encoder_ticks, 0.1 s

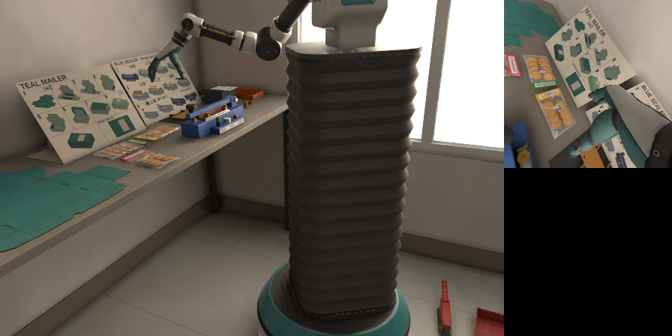R joints 25 32 85 33 -74 -3, 549 -440 993, 0 0 -100, 100 0 0, 96, tips 15 -12 123, 21 106 124, 4 106 125, -13 107 122, -28 104 102. Torso joints 459. Base. Camera 398 1229 1277, -9 -92 -38, -99 12 -5
2331,2415,3017,2421,1207,2017,96,15,-12,123,21,106,124,4,106,125,-13,107,122,-28,104,102,459,0,0,2048

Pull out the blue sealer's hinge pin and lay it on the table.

2329,2418,3016,2425,1210,2016,96,15,-12,123,20,106,124,4,102,125,-13,107,122,-28,104,102,459,0,0,2048
